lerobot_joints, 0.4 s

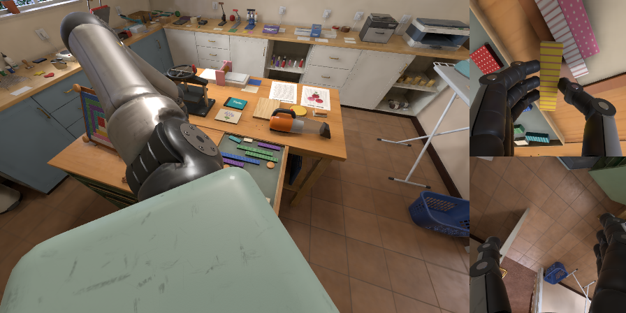R joints -3 135 20 123 -72 44 50, 390 -357 443, 0 0 -100, 0 100 0, 126, tips 0 -75 145, 23 74 147, 0 74 147, -23 74 147. L joints 41 113 -100 96 -33 25 2, 137 651 75, 6 -20 -98, -24 95 -21, 21, tips 0 22 145, 23 -18 146, 0 -17 146, -23 -16 146. Torso joints 867. Base. Head 64 52. Camera 84 68 728, 27 55 -79, 90 -44 0
{"right_j1.pos": -3.1, "right_j2.pos": 134.7, "right_j3.pos": 20.2, "right_j4.pos": 123.2, "right_j5.pos": -72.0, "right_j6.pos": 44.0, "right_j7.pos": 50.1, "right_grip.pos": 100, "right_thumb_x.pos": 0.0, "right_thumb_y.pos": -75.3, "right_thumb_z.pos": 145.1, "right_index_x.pos": 23.0, "right_index_y.pos": 73.6, "right_index_z.pos": 146.7, "right_middle_x.pos": 0.0, "right_middle_y.pos": 73.6, "right_middle_z.pos": 146.7, "right_ring_x.pos": -23.0, "right_ring_y.pos": 73.6, "right_ring_z.pos": 146.7, "left_j1.pos": 41.3, "left_j2.pos": 113.4, "left_j3.pos": -99.7, "left_j4.pos": 95.6, "left_j5.pos": -32.5, "left_j6.pos": 24.8, "left_j7.pos": 1.9, "left_grip.pos": 17, "left_thumb_x.pos": 0.0, "left_thumb_y.pos": 21.7, "left_thumb_z.pos": 144.5, "left_index_x.pos": 23.0, "left_index_y.pos": -17.7, "left_index_z.pos": 146.5, "left_middle_x.pos": 0.0, "left_middle_y.pos": -17.1, "left_middle_z.pos": 146.4, "left_ring_x.pos": -23.0, "left_ring_y.pos": -16.4, "left_ring_z.pos": 146.5, "t1.pos": 866.5, "forward.pos": 0.0, "left.pos": 0.0, "turn_left.pos": 0.0, "pan.pos": 63.8, "tilt.pos": 51.9}

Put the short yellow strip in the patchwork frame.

{"right_j1.pos": -3.1, "right_j2.pos": 134.7, "right_j3.pos": 20.2, "right_j4.pos": 123.2, "right_j5.pos": -72.0, "right_j6.pos": 44.0, "right_j7.pos": 50.1, "right_grip.pos": 100, "right_thumb_x.pos": 0.0, "right_thumb_y.pos": -75.3, "right_thumb_z.pos": 145.1, "right_index_x.pos": 23.0, "right_index_y.pos": 73.6, "right_index_z.pos": 146.8, "right_middle_x.pos": 0.0, "right_middle_y.pos": 73.6, "right_middle_z.pos": 146.8, "right_ring_x.pos": -23.0, "right_ring_y.pos": 73.6, "right_ring_z.pos": 146.8, "left_j1.pos": 53.0, "left_j2.pos": 120.4, "left_j3.pos": -120.8, "left_j4.pos": 92.4, "left_j5.pos": -20.3, "left_j6.pos": 31.3, "left_j7.pos": 17.2, "left_grip.pos": 5, "left_thumb_x.pos": 0.0, "left_thumb_y.pos": 11.3, "left_thumb_z.pos": 141.0, "left_index_x.pos": 23.0, "left_index_y.pos": -12.9, "left_index_z.pos": 144.8, "left_middle_x.pos": 0.0, "left_middle_y.pos": -13.0, "left_middle_z.pos": 145.3, "left_ring_x.pos": -23.0, "left_ring_y.pos": -11.0, "left_ring_z.pos": 144.7, "t1.pos": 866.3, "forward.pos": 0.0, "left.pos": 0.0, "turn_left.pos": 0.0, "pan.pos": 63.7, "tilt.pos": 51.9}
